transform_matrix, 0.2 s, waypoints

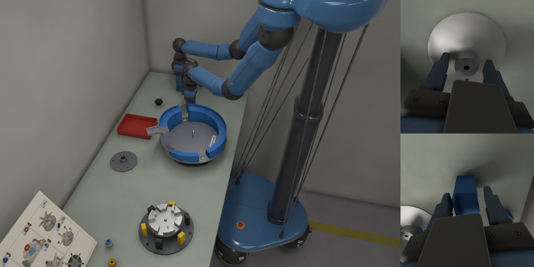R 550 -280 61, 0 0 -100, 4 -100 0, 56. L 444 -100 38, 0 0 -100, 2 -100 0, 62. Base. Camera 84 1276 1159, 16 -72 -68, -97 -23 2
right matrix: 0.999 0.041 -0.002 0.550 0.041 -0.999 -0.001 -0.280 -0.002 0.001 -1.000 0.061; gripper: 0.056
left matrix: 1.000 0.018 -0.002 0.444 0.018 -1.000 0.002 -0.100 -0.001 -0.002 -1.000 0.038; gripper: 0.062
base: 0.000 0.000 0.000

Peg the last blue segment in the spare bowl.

right matrix: 0.999 0.044 0.003 0.549 0.044 -0.999 -0.004 -0.280 0.003 0.004 -1.000 0.038
left matrix: 1.000 0.026 0.001 0.443 0.026 -1.000 -0.001 -0.100 0.001 0.001 -1.000 0.036; gripper: 0.012
